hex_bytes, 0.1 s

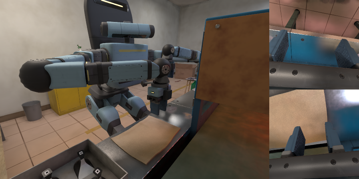R 100 239 504, 0 100 0, 70 0 71, 42. L 215 172 866, 0 100 0, 68 0 73, 94. Camera 1060, 0 29 96, 100 1 0

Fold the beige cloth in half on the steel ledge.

8028008238008008008D580180081E800800800000
